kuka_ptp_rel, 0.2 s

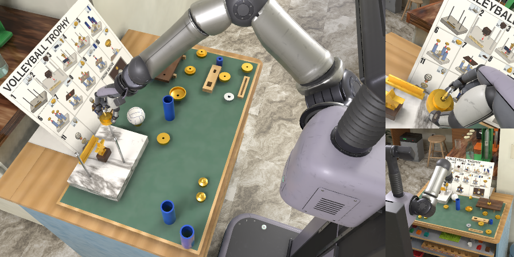R joints 132 7 15 90 -63 -4 78, 620 -54 138, 6 37 -93, 99 -17 0, 22, tips 13 14 104, 12 58 105, 5 37 55, -8 36 48. Torso joints 748. Base. Camera 207 372 866, 19 -53 -83, -94 -33 -1

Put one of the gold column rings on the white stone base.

PTP_REL {A1 -0.49, A2 -1.05, A3 -1.08, A4 -0.11, A5 0.36, A6 1.29, A7 0.54}
GRIP(6.8)
